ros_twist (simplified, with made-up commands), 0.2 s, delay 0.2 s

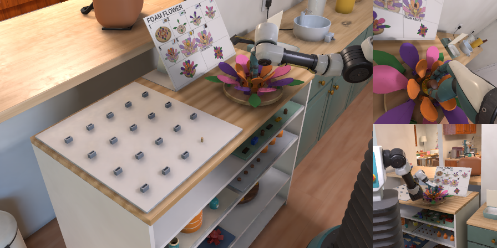R 447 -461 77, 1 0 -100, -19 -98 0, 23, tips 15 27 124, 24 64 125, 7 65 126, -10 42 56, -22 42 50. Base. Camera 796 781 774, -6 -80 -59, -100 8 -2

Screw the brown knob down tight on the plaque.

twist: {linear: {x: -0.003, y: -0.001, z: 0.000}, angular: {x: -0.01, y: -0.02, z: -0.02}}
gripper: {position: 0.034}
thumb: {thumb_x: 0.003, thumb_y: -0.032, thumb_z: -0.001}
index: {index_x: 0.000, index_y: 0.033, index_z: -0.002}
middle: {middle_x: 0.001, middle_y: 0.037, middle_z: 0.000}
ring: {ring_x: 0.000, ring_y: 0.000, ring_z: 0.000}
little: {little_x: 0.000, little_y: 0.000, little_z: 0.000}
cmd_vel: {linear: {x: 0.000, y: 0.000}, angular: {z: 0.00}}
